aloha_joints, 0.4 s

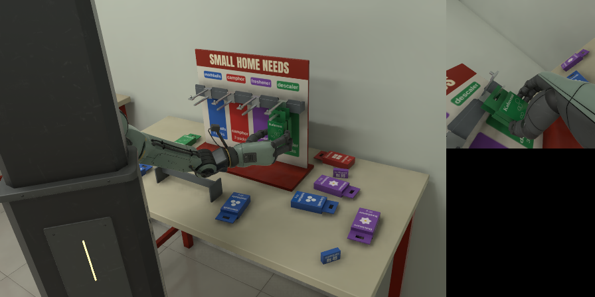R joints 67 2 55 27 36 68, 278 -537 926, 70 -71 0, -71 -70 -1, 53, tips 20 19 148, 31 90 150, 8 90 150, -13 52 67. Torso joints 819. Base. Camera -857 -204 1522, 87 -12 -47, -18 -98 -9
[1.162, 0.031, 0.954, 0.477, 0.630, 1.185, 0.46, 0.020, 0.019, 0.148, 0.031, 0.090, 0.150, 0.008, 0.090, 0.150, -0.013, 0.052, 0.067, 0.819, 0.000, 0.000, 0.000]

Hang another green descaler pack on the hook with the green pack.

[1.162, 0.031, 0.954, 0.477, 0.630, 1.185, 0.48, 0.019, 0.017, 0.148, 0.031, 0.092, 0.150, 0.008, 0.091, 0.150, -0.013, 0.052, 0.067, 0.819, 0.000, 0.000, 0.000]
